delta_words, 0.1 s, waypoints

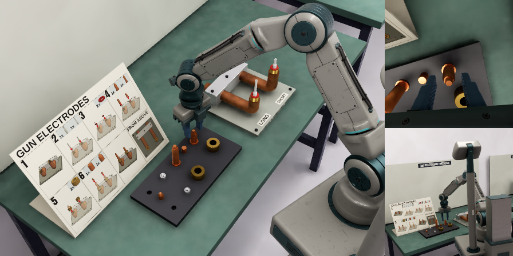R -30 1086 957, 1 100 0, 75 -1 67, 38. Camera 1979, -2 75 66, 100 3 0

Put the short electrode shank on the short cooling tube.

R down 17 tipaway 0
